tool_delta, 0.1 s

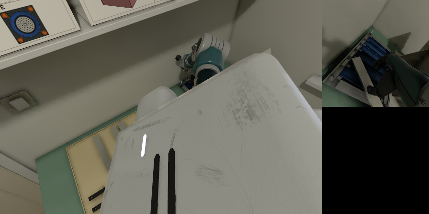R 177 721 809, -1 100 -1, 82 1 57, 54, tips 15 12 124, 24 82 125, 6 82 125, -10 40 66, -22 40 59. Base. Camera 1649, -5 76 65, 100 7 0

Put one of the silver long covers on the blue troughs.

R499499500500500503496t500504500i500497500m500498500r500500500l500500500 B500500500
